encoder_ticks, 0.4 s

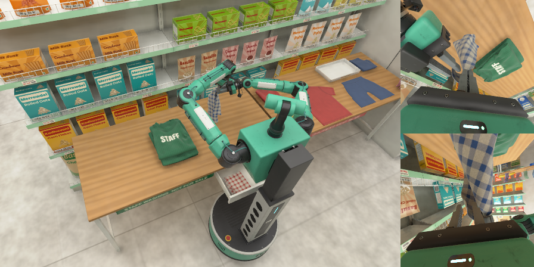R joints 83 41 -84 103 113 -21 -30, 643 5 1151, 30 91 -28, -95 31 0, 24. L joints 111 16 -93 87 99 -100 102, 604 28 1191, 14 17 -98, -52 85 8, 2. Torso joints 673. Base. Camera -528 764 2359, 56 -30 -77, -43 -90 4
2988,2518,1097,3222,3339,1805,1705,24,3305,2225,987,3043,3170,911,3208,2,673,0,0,2048

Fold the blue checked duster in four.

2990,2507,1091,3215,3330,1811,1714,24,3306,2225,988,3042,3171,910,3209,1,673,0,0,2048
